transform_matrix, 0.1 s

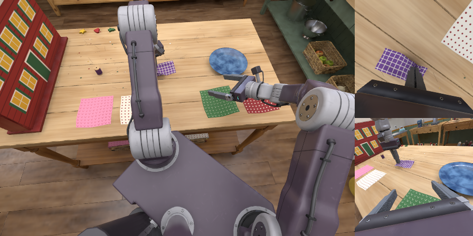R 468 194 93, 3 85 -53, 100 -3 0, 110. L 383 524 34, 1 0 -100, -93 37 0, 2. Camera -9 43 698, 34 28 -90, 64 -77 0
right matrix: 0.017 1.000 0.025 0.468 0.530 -0.030 0.847 0.194 0.848 -0.001 -0.530 0.093; gripper: 0.110
left matrix: -0.374 -0.928 0.007 0.383 -0.928 0.374 0.005 0.524 -0.007 -0.005 -1.000 0.034; gripper: 0.002

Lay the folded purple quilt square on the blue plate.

right matrix: 0.017 1.000 0.025 0.468 0.530 -0.030 0.848 0.194 0.848 -0.001 -0.530 0.093
left matrix: -0.536 -0.844 0.007 0.393 -0.844 0.536 0.002 0.523 -0.006 -0.005 -1.000 0.067; gripper: 0.000
